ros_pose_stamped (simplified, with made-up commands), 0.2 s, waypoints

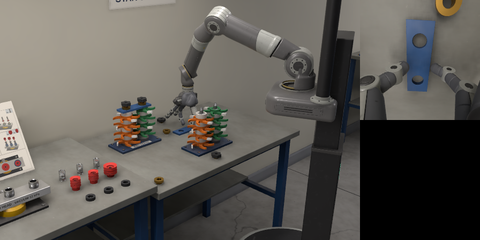R 619 -159 42, 0 0 -100, 90 -43 0, 41, tips 0 -33 175, 30 124 158, 0 31 178, -30 124 158. Base. Camera -155 1955 903, 34 -87 -35, -93 -36 1
pose: {position: {x: 0.6186, y: -0.1594, z: 0.0419}, orientation: {x: -0.844, y: -0.536, z: -0.001, w: 0.001}}
gripper: {position: 0.0406}
thumb: {thumb_x: 0.0000, thumb_y: -0.0329, thumb_z: 0.1753}
index: {index_x: 0.0303, index_y: 0.1237, index_z: 0.1580}
middle: {middle_x: 0.0000, middle_y: 0.0310, middle_z: 0.1779}
ring: {ring_x: -0.0303, ring_y: 0.1240, ring_z: 0.1577}
base: {forward: 0.0000, left: 0.0000, turn_left: 0.000}

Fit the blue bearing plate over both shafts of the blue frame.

pose: {position: {x: 0.6197, y: -0.1590, z: 0.0318}, orientation: {x: -0.845, y: -0.535, z: -0.002, w: 0.000}}
gripper: {position: 0.0369}
thumb: {thumb_x: 0.0000, thumb_y: -0.0299, thumb_z: 0.1753}
index: {index_x: 0.0303, index_y: 0.1251, index_z: 0.1573}
middle: {middle_x: 0.0000, middle_y: 0.0270, middle_z: 0.1779}
ring: {ring_x: -0.0303, ring_y: 0.1249, ring_z: 0.1571}
base: {forward: -0.0002, left: 0.0000, turn_left: 0.001}
